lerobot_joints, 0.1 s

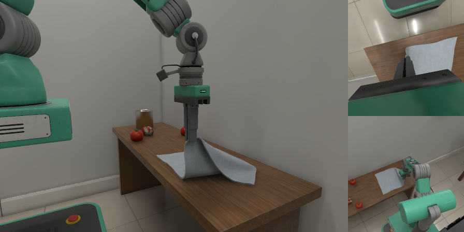R joints 20 12 31 95 0 42 -20, 477 -151 135, 1 0 -100, 0 100 0, 4. Torso joints 267. Camera 179 -619 288, 46 87 -17, 89 -47 -1
{"j1.pos": 19.8, "j2.pos": 12.1, "j3.pos": 31.1, "j4.pos": 94.9, "j5.pos": 0.1, "j6.pos": 41.6, "j7.pos": -19.7, "grip.pos": 3, "t1.pos": 267.1}

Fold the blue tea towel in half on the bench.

{"j1.pos": 17.6, "j2.pos": 10.5, "j3.pos": 30.9, "j4.pos": 96.2, "j5.pos": -0.2, "j6.pos": 42.2, "j7.pos": -17.3, "grip.pos": 0, "t1.pos": 267.1}
